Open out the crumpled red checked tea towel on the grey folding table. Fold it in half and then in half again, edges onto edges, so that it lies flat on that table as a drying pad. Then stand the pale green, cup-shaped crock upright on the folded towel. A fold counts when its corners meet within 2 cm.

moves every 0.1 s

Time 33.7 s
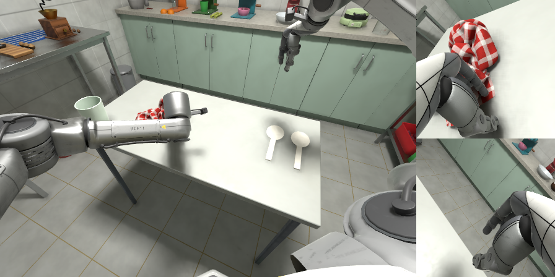C545 R564566403500600500499500600023t514524634i516578636m507547580r489543572e623543319 L469629386500600501535502407023t514477634i516423635m507453580r489457571e408565307 E479545

hold
L502504495
L506504491
L511504485
L515503481i500502500
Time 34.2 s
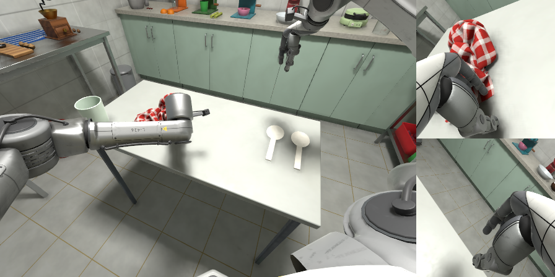C545 R564566403500600500499500600023t514524634i516578636m507547580r489543572e623543319 L472629384499600502536502407025t514477634i516418636m507453580r489457571e408565307 E479545

L517503478i500504500
L517502478
L517502478i501505499e507501502
L517501478i501505499e509501503
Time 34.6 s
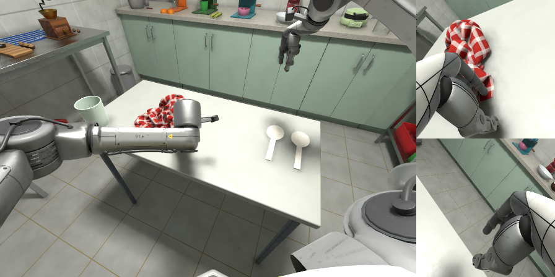C545 R564566403500600500499500600023t514524634i516578636m507547580r489543572e623543319 L479629375500600502535502407024t514477634i516420636m507453580r489457571e410566307 E479545

L513495483i501505499e507498503
L508488491e504495502
L501480502e504490503
L496476511i500499500e503485503
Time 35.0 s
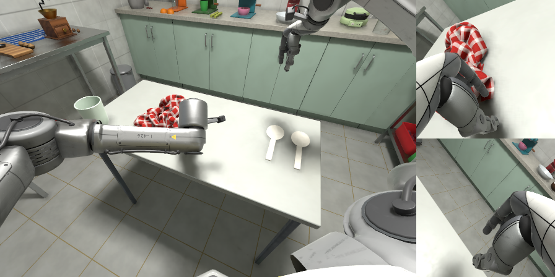C545 R564565403500600500498500600023t514524634i516578636m507547580r489543572e622542319 L482625372500600501535501406022t514477634i517424635m507453580r489457571e411563308 E479545

L493477517
L492481518i500498500
L494488513
hold
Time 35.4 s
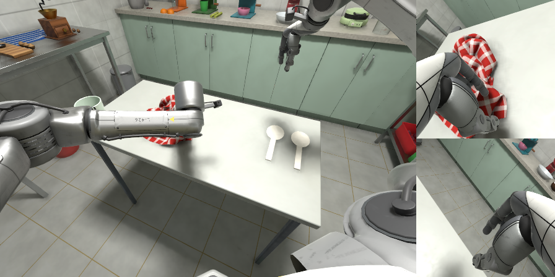C545 R564566403500600500499500600023t514524634i516578636m507547580r489543572e623542319 L480617379500600500535500406023t514477634i517422635m507453580r489457571e411559309 E479545

hold
hold
L494504504500499500500t500501500i500499500
L489509510500498500500t499504500i499496500
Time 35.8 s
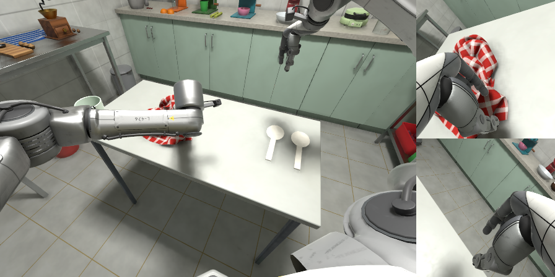C545 R564565403500600500499500600023t514524634i516578636m507547580r489543572e623542319 L480617379500600500535500406023t514477634i517422635m507453580r489457571e411559309 E479545

L488514511500497500500
L490517509
L494518505501499500500i500499500
L497517501e502509499
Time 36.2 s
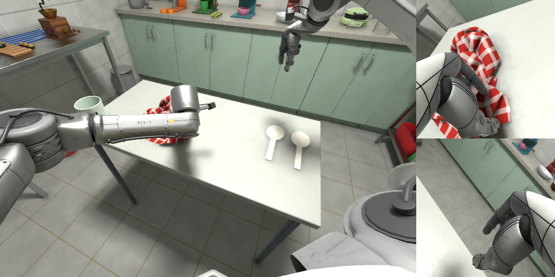C545 R564566403500600500499500600023t514524634i516578636m507547580r489543572e623542319 L475624384500600499538500408029t513480634i516418635m507453580r489457571e412563308 E479545

L499513499
L499509499
L500504499
hold
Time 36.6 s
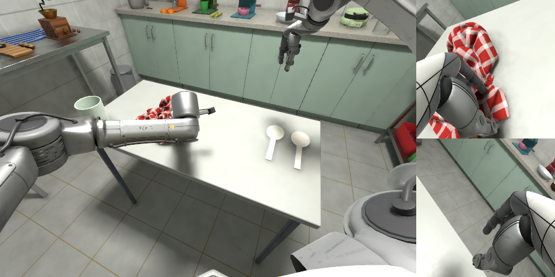C545 R564565403500600500499500600023t514524634i516578636m507547580r489543572e623542319 L475628385499600501539501408029t513481634i516418635m507453580r489457571e412565308 E479545

Li500499501
hold
L500502498t500502500i500497501
Lt499505500i500493501
L500503497t499508500i501488500
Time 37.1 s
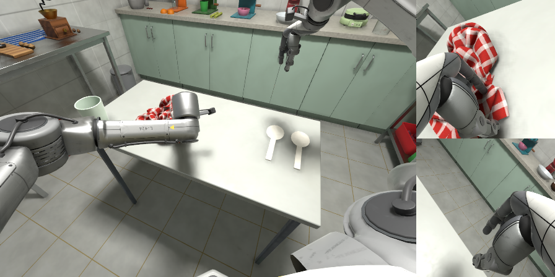C545 R564565403500600500499500600023t514524634i516578636m507547580r489543572e622543319 L475628385499600501539501408033t513483634i516416636m507453580r489457571e412565308 E479545

L500503496t498510500i501483500
L500503495t498511500i501480499
L501503495t498511500i501480498
L501502495t498511500i501481497
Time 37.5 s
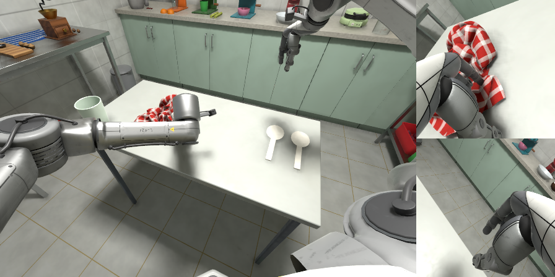C545 R564565403500600500499500600023t514524634i516578636m507547580r489543572e622543319 L476629383499600501538501408058t511497634i517393635m506453580r489457571e412565308 E479545

L501501495t498511499i501484496
L500500495t498511499i501487495
L501500495t499508499i501492496
L501499495i500497498
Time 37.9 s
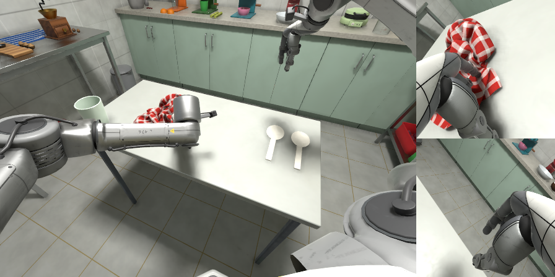C545 R564565403500600500499500600023t514524634i516578636m507547580r489543572e623542319 L476630381500600501539501408078t509509633i518377629m506453580r489457571e412566308 E479545

L501499495i500504502
L501499495i499509505
L501499496i499509505
L501499496i499509504
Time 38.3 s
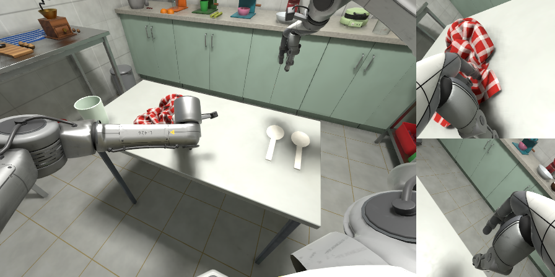C545 R564565403500600500499500600023t514524634i516578636m507547580r489543572e623542319 L477629380500600501539501408075t509510633i517383633m506453580r489457571e411566308 E479545

L501499495i499508503
L501500495i499507502
L501501495
L501501495i500504501
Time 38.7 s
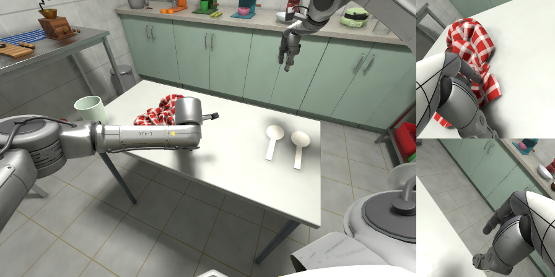C545 R564565403500600500499500600023t514524634i516578636m507547580r489543572e623542319 L478629379499600501538501408072t509510633i516391635m506453580r489457571e411566308 E479545

L501501495
Li501500500
L500502497i501499500
Li501498500
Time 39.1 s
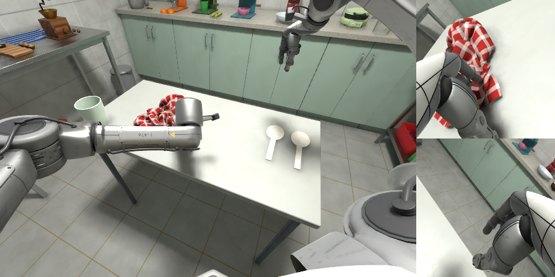C545 R564565403500600500499500600023t514524634i516578636m507547580r489543572e623542319 L478629378499600501539502408072t509510633i516390635m506453580r489457571e411566308 E479545

Li501498499
Li501498500
L500500499t500497501i500501501
L500497499t501493501i500505501
L500493499t501490501i500509501
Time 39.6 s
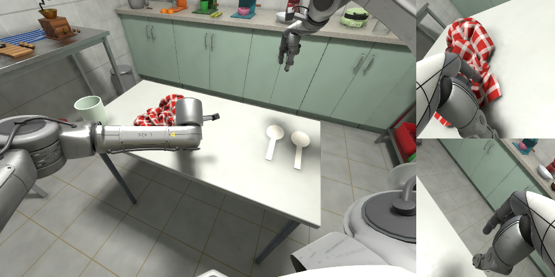C545 R564565403500600500499500600023t514524634i516578636m507547580r489543572e622542319 L478629378499600501539501408069t509507634i516391635m506453580r489457571e411566308 E479545

L499487499t502489500i500511500
L499482499t501491500e500487502
L499481500t501492500
L500484501t501491500i500503499
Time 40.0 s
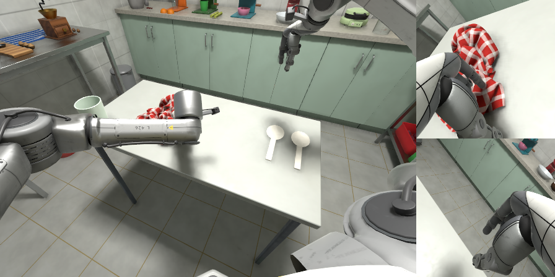C545 R564565403500600500499500600023t514524634i516578636m507547580r489543572e623542319 L478623378500600501539501408051t511495634i516402635m506453580r489457571e410562308 E479545

L500488503t501491500i500506500
L499491504500501500500t501491500i500510500
L499494505t501491500i500511500
L499494505500501500500t501491500i500511500
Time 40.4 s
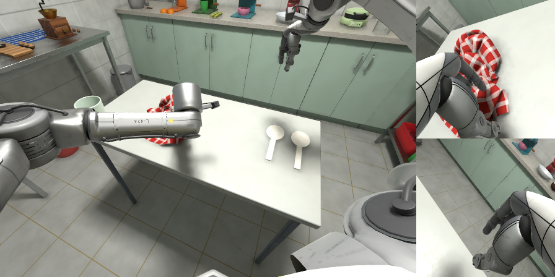C545 R564565403500600500499500600023t514524634i516578636m507547580r489543572e623542319 L478619380500600500538500407035t513484634i516412635m506453580r489457571e411559308 E479545

L500494505t500497500i500506500
L499494505500501500500t500496499i501507499m500500499r500500499
L499494506t499503500i500501500m500500501r499500500
L499494505501501500500t500500499i500503500r500500501
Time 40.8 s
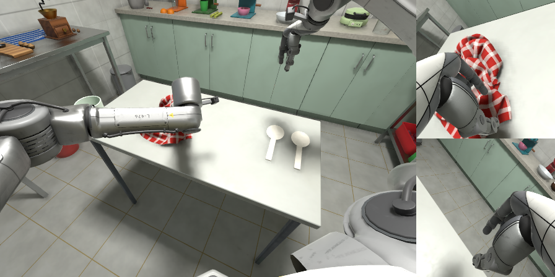C545 R564565403500600500499500600023t514524634i516578636m507547580r489543572e623542319 L478617382500600500537500407026t514479634i517420635m507453580r489457571e412558309 E479545

L500495504t500501500i500499500m500500501r500500501
L499496502500501499500t501488498i501511498m500500498r500500498
Lt500499500i500501500m500500499r500500499
L499499499500500500500
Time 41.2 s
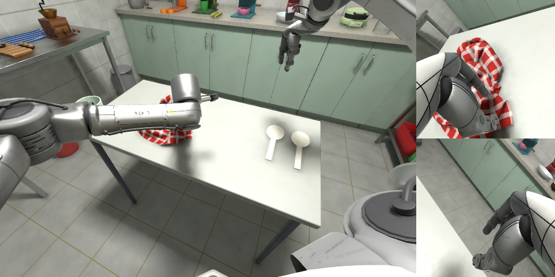C545 R564565403500600500499500600023t514524634i516578636m507547580r489543572e623542319 L478616384500600500535500406018t515474633i517426634m507453579r489457570e412558309 E479545

Lt499503501i499496501m500500501r500500501
hold
L499500499
L498506501500501500500
